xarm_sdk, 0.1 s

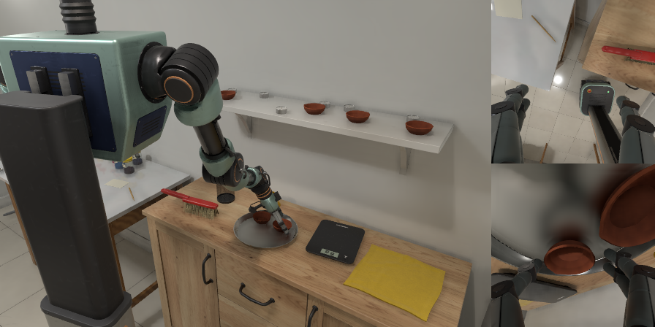R 552 -315 32, 23 -38 -89, 86 51 0, 92, tips 0 -55 145, 12 54 147, -12 54 147. L 482 336 273, 0 0 -100, 0 -100 0, 126, tips 0 75 145, 12 -74 147, -12 -74 147. Base. Camera -578 -608 834, 84 33 -43, 35 -94 -2
right.set_servo_cartesian([552.1, -315.4, 32.1, 179.8, 26.7, 120.8])
right.set_gripper_position(619)
right.move_thumb(0.0, -55.3, 145.4)
right.move_index(11.5, 53.6, 146.8)
right.move_middle(-11.5, 53.7, 146.8)
left.set_servo_cartesian([482.0, 335.5, 273.2, 179.9, 0.1, 0.0])
left.set_gripper_position(850)
left.move_thumb(0.0, 75.1, 145.4)
left.move_index(11.5, -74.1, 146.5)
left.move_middle(-11.5, -74.1, 146.5)
base.move(0.0, 0.0, 0.0)

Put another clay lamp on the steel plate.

right.set_servo_cartesian([551.1, -315.5, 38.9, 179.9, 26.7, 120.8])
right.set_gripper_position(623)
right.move_thumb(0.0, -56.0, 145.3)
right.move_index(11.5, 54.6, 146.7)
right.move_middle(-11.5, 54.6, 146.5)
left.set_servo_cartesian([481.9, 335.4, 273.3, 179.9, 0.1, 0.0])
base.move(-0.1, -0.1, 0.0)
